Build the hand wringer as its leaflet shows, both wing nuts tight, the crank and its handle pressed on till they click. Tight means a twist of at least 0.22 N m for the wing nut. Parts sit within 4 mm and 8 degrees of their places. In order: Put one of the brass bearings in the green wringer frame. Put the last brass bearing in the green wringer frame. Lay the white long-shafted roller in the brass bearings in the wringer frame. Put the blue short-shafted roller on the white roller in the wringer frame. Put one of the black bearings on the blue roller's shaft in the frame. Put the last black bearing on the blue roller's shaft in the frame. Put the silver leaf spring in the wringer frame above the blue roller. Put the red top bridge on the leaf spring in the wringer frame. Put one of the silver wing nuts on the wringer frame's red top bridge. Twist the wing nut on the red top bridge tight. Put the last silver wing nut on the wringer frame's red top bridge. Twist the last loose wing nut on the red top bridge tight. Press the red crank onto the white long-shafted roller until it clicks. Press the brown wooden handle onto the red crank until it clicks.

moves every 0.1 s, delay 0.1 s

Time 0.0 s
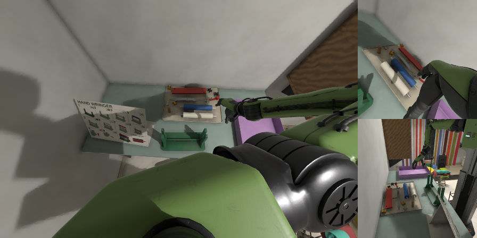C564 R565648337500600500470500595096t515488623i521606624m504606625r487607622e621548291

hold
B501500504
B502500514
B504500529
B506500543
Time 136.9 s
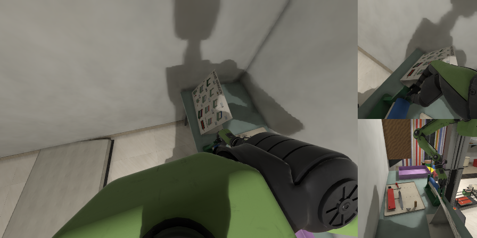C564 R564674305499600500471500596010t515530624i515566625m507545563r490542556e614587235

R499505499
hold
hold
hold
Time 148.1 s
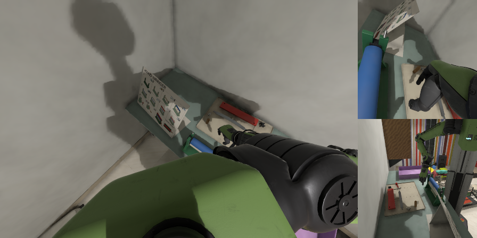C564 R565662305506600493472509596027t515518624i515575625m506544575r490540566e622575249

R516503507500494493500t500491500i500510500
R532505514499488487500
R541507518498487484500t500492500
R545509519498488484500
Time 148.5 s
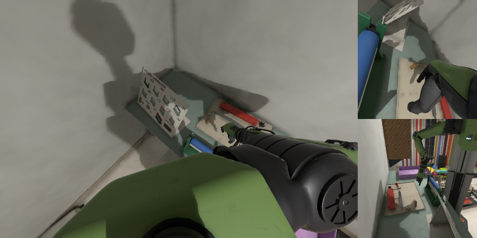C564 R574664309520598493463514592038t515510624i515584625m506544575r490540566e625570257

R546510518499492485500
R547509517500496486500
R547509517501500489500
R548509518502503491500
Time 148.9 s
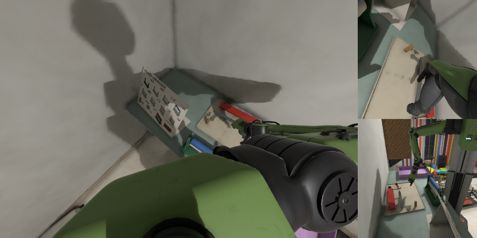C564 R596668317541591495457523587041t515508624i515585625m506544575r490540566e626562269

R548509519504507492500
R548509518506510494500
R549509517507512495500
R548509518508514496500
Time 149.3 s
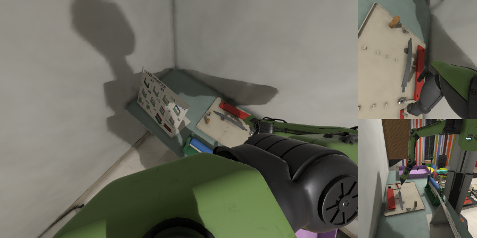C564 R618672325549587496470521593041t515508624i515585625m506544575r490540566e625564267

R548509519509516497500
R548510520509516498500
R548510520510517498500
R546509520510518498500
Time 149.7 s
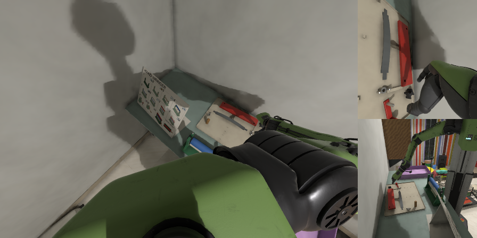C564 R640676333552586495494509599041t515508624i515585625m506544575r490540566e622576261

R540508518509517499500
R533506516507515499500
R519503511504509499500
R506500506502503500500
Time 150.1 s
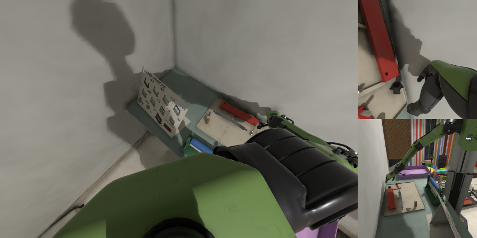C564 R656679339551586493518497598041t515508624i515585625m506544575r490540566e616589263

hold
hold
hold
hold
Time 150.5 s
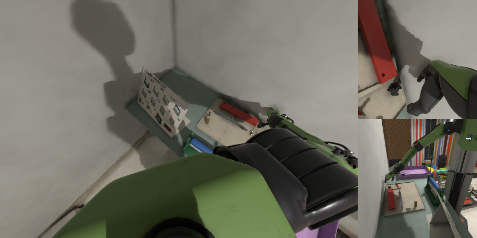C564 R656679340551586493519496598041t515508624i515585625m506544575r490540566e615591264

hold
hold
R500499500
hold
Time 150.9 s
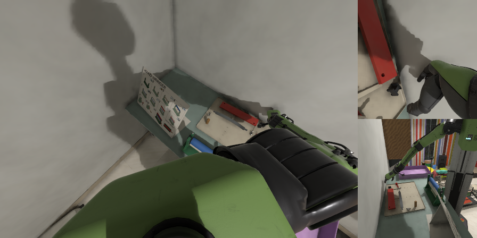C564 R656679340551586493519496598041t515508624i515585625m506544575r490540566e615591264

hold
hold
R498509501t500506500i500494500
R496518502499500500500
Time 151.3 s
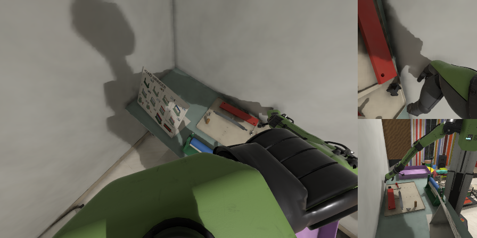C564 R657679340551586493519496598041t515508624i515585625m506544575r490540566e615591264

R495521503499500501500t500506500i500495500
R495519503499500501500t500499500i499500500
R496516502t500503500i500496500m500500499r500500499
R498514502499499500500t500502500i500498500r500501500
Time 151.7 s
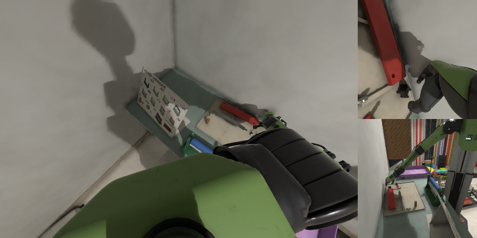C564 R654688341550586492519498598033t515513624i515579625m506544575r490540566e608599266

R499512501499499500500t500503500i500497500
R499510500t500507499i500493499m500500498r500500498
R499508500t500501500i500501500m500500501r500499500
R499505500m500500501
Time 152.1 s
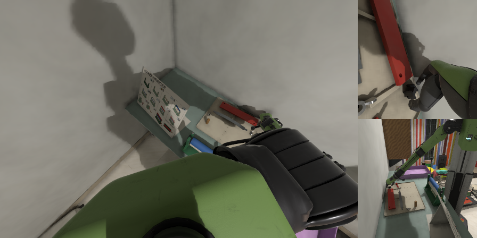C564 R654693341550586491518500598025t515519624i515573625m506544573r490541565e604604270

R499502500500500500500
hold
hold
hold
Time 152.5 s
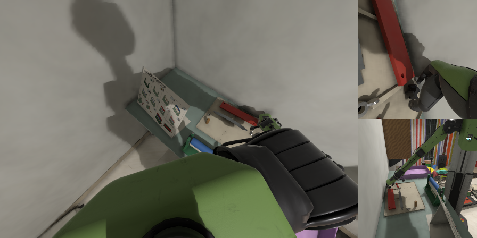C564 R654694341550586491518500598029t515517624i515577625m506544574r490540566e602605271

hold
hold
R500500499
hold
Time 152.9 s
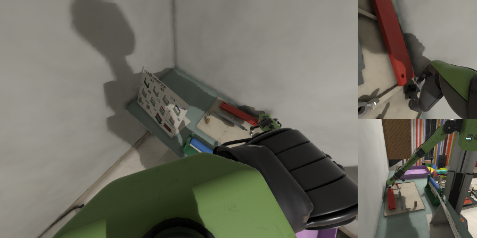C564 R654694341550586491518500598029t515517624i515577625m506544574r490540566e603605271

hold
hold
Rt500505500i500496500
hold
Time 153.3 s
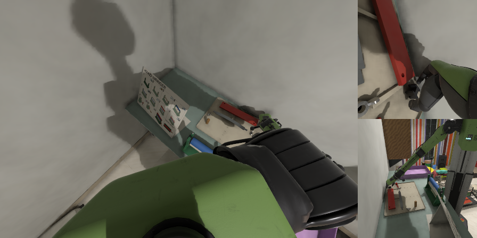C564 R654694341550586491518500598029t515517624i515577625m506544574r490540566e603605271

Ri500496500
Rt500504500i500496500
Ri500496500
Rt500503500i500496500
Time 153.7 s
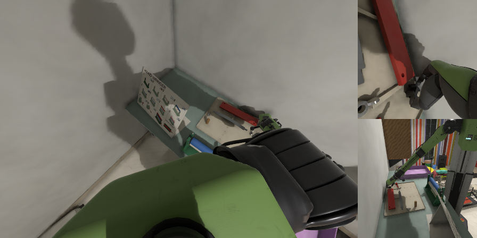C564 R654694341550586491518500598020t515523624i515572625m506544574r490540566e603605271

Rt500503500i500496500
Rt500503500i500496500
Rt500503500i500496500
Rt500503500i500496500
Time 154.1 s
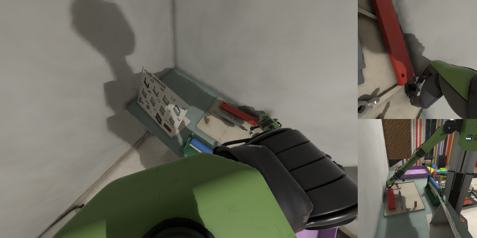C564 R654694341550586491518500598015t515526624i516567625m506544574r490540566e603605271

Rt500504500i500496500
Rt500501500i500498500
Rt500506498i500493498m500500499r500501499
Rt501511497i502488496m500500497r500500497
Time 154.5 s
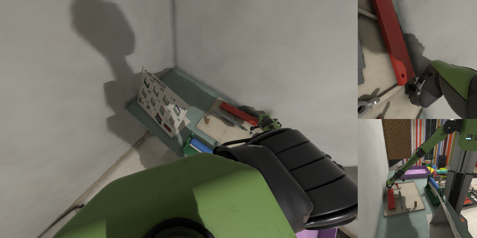C564 R654694341550586491518500598013t515527624i515566626m506544574r490540566e603605271

Rt501513496i502487496
Rt501514496i502487496m500500497r500500497
Rm500500497r500500497
Rm500500497r500500497
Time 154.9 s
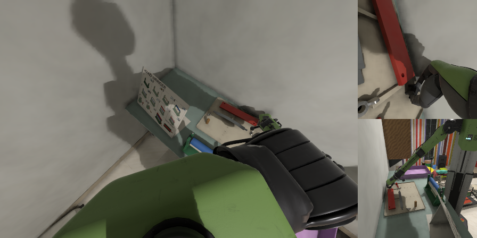C564 R654694341550586491518500598011t515528624i516564625m506544571r490540562e603605271

Rm500500497r500500497
R500498500
R500491500m500500497r500501498e501492500
R500483499e500483500
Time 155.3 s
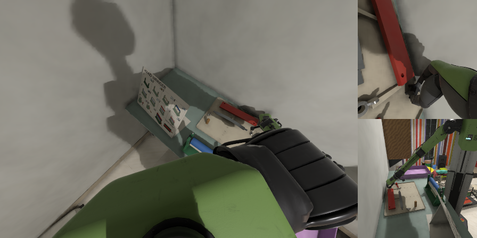C564 R654694341550586491518500598011t515528624i516564625m506544567r490540559e603605270

R500476499m500500497r500501498e501477499
R499473499e503475497
R500474500e503476497
R500478500m500501499r500502499e501479499
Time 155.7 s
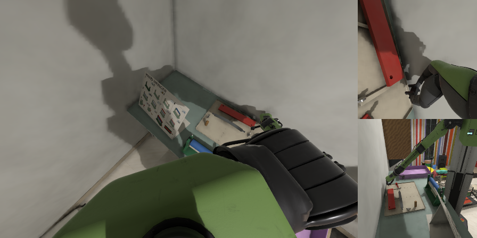C564 R654693341550586491518500598011t515528624i516564625m506544564r490541556e604605270

R500481500e499481501
R500486500e494484505
hold
R499499500
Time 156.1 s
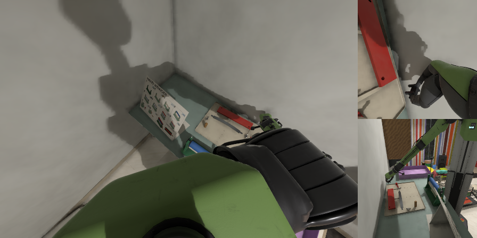C564 R654694341550586491518500598011t515528624i516564625m506545563r490543556e603605270

hold
hold
hold
R486494496497490498500
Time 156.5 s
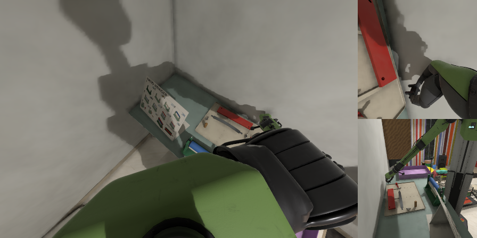C564 R654694341550586491518500598011t515528624i516564625m506545563r490543556e603605270

R471489491495480497500
R463487487494476497500
R459487485494475498500
R456486484493475498500
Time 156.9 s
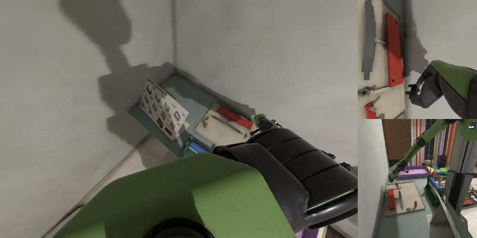C564 R642689338555584500489507599011t515528624i516564625m506545563r490543556e609599261

R454484484493476498500
R453483484493476498500
R453483482494477498500
R453483482494478499500
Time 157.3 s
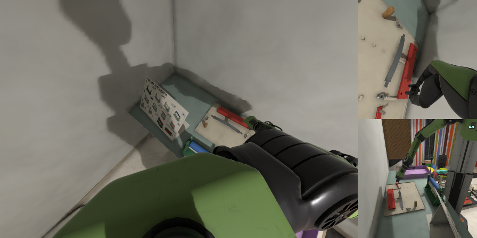C564 R622683332556582512455518588011t515528624i516564625m506545563r490543556e617588254

R454483483495479500500
R454483484495480500500
R455482484496481500500
R455482484497482502500
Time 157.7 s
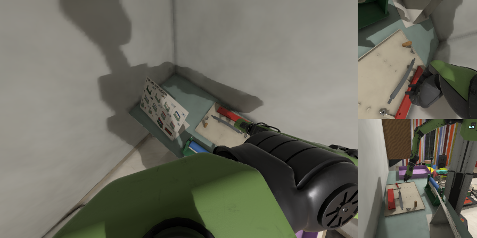C564 R601675325552583523431524568011t515528624i516564625m506545563r490543556e621578254

R455483484498484503500
R455483484499486504500
R455482485500489505500
R456483485501492506500
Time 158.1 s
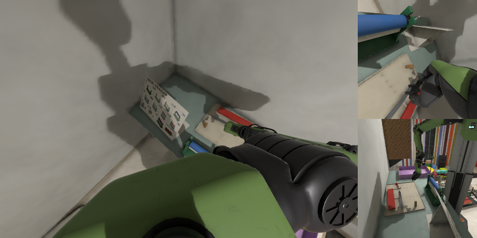C564 R581668318541585532416522549011t515528624i516564625m506545563r490543556e623573255

R458484486502495508500
R463486487503498509500
R470488490502501508500
R483493495501501505500
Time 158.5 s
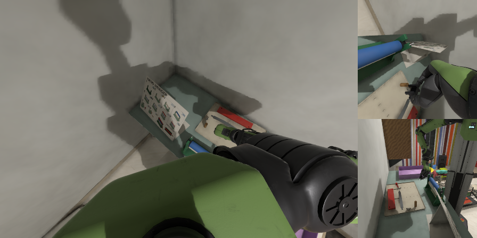C564 R563661312530588537411511545011t515528624i516564625m506545563r490543556e622577248

hold
R499500501
hold
R500500500500500500500 B500500499
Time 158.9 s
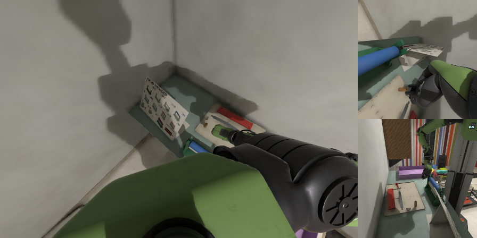C564 R560660311527589537411508546011t515528624i516564625m506545563r490543556e620579245

B500500491
B500500477
B500500461
B500500448
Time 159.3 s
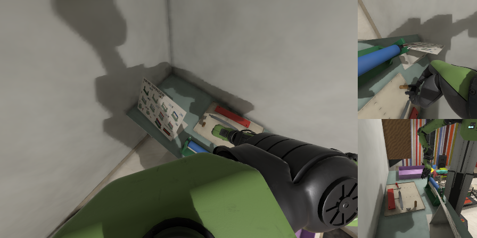C564 R561660311527589537411508546011t515528624i516564625m506545563r490543556e620579246

B500500439
R500500499 B500500433
B500500432
B500500435
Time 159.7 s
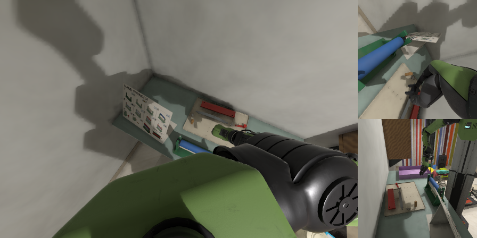C564 R561660312527589537411508546011t515528624i516564625m506545563r490543556e620579248

B500500442
B500500452
B500500466
B500500482
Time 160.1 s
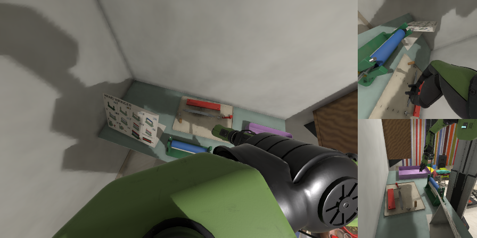C564 R561660312527589537411508546011t515528624i516564625m506545563r490543556e620579247

B496500495
B485500501
B470500501
R501498496 B457500501
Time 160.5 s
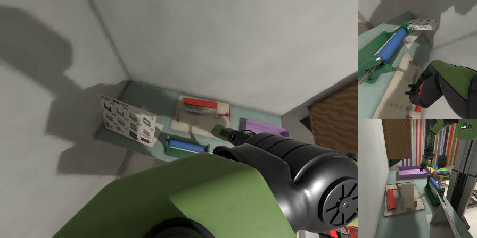C565 R561660311527589537411508546011t515528624i516564625m506545563r490543556e621579244

B449500501
B447500500
B453500500
B463500500
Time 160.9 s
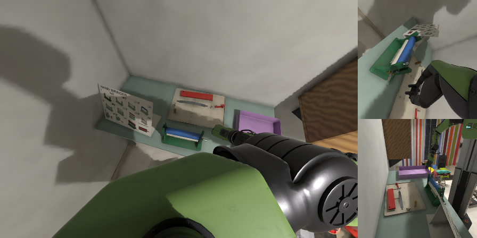C564 R560660312527589538411508546011t515528624i516564625m506545563r490543556e619579249

B478500500
B492500503
B500500515
B501500532
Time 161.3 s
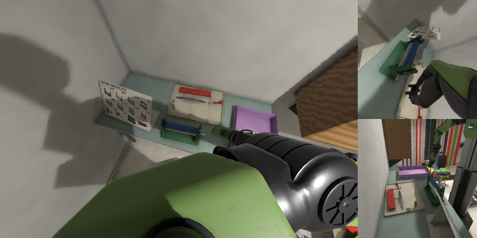C564 R560660312527589538411508546011t515528624i516564625m506545563r490543556e620579245

B501500548
R499499499 B500500558
B500500560
B500500555
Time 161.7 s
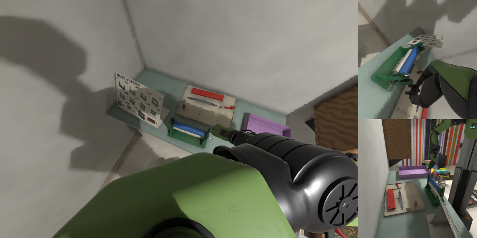C564 R560660312527589537411508546011t515528624i516564625m506545563r490543556e621579242

B500500543
B500500526
hold
R501500498
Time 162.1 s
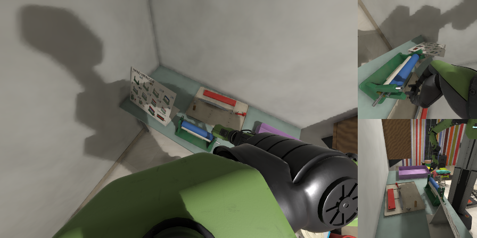C564 R561660311527589537411508546011t515528624i516564625m506545563r490543556e621579244

hold
hold
R499500501
hold
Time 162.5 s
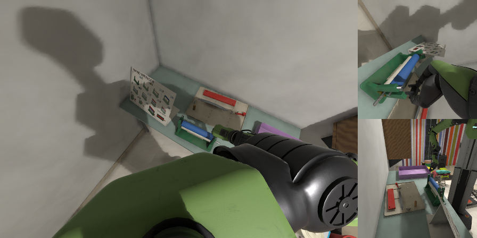C564 R561660311527589537411508546011t515528624i516564625m506545563r490543556e620579245

hold
hold
R500501500
R500503500501500501500
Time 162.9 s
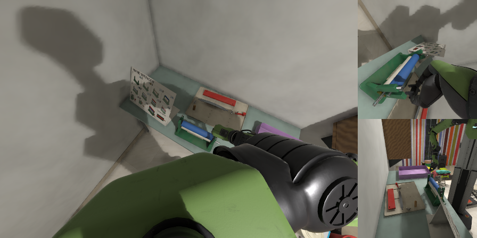C564 R560660312527589537411508546011t515528624i516564625m506545563r490543556e620579245

R500505499
R501506499501500501500
R501505499501499501500
R500505499501499501500
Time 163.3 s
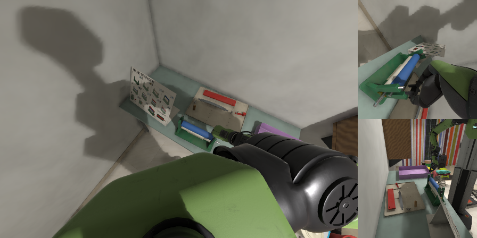C564 R561662311526589539411506546011t515528624i516564625m506545563r490543556e619581242

R500506499501500501500
R500506499502500501500
R500506499
R500506499501500501500
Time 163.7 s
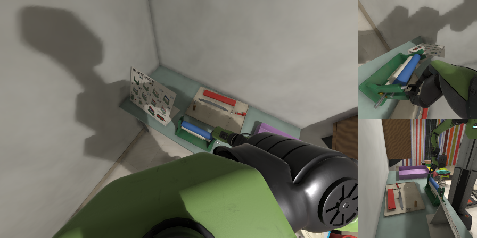C564 R561665311524588541411503545011t515528624i516564625m506545563r490543556e617583239

R500505500501500501500
R500505500501500501500
R500506500502501501500
R500506499
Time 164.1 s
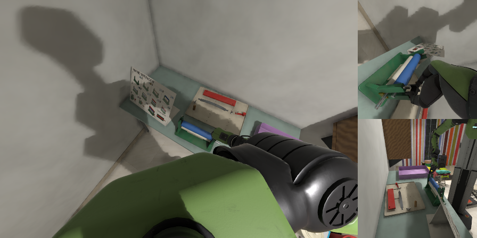C564 R561667311523588543411501546011t515528624i516564625m506545563r490543556e616585236

R500505499501500500500
R500505499502500500500
R500505500
R500505500501501500500t502514497
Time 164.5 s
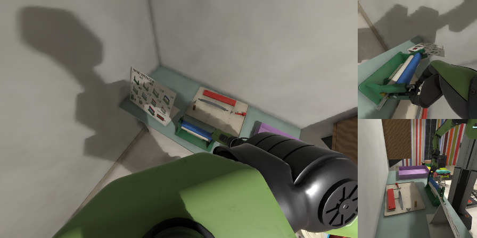C564 R561670311523587545411500546011t515528624i516564625m506545563r490543556e613588233

R499505500501501500500
R499503499
hold
hold
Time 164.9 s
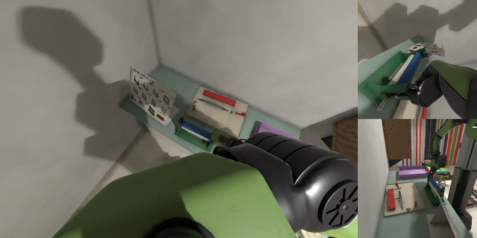C564 R561671311523586546412499547011t516528624i516564625m506545563r490543556e611591230

hold
R500500500
hold
hold
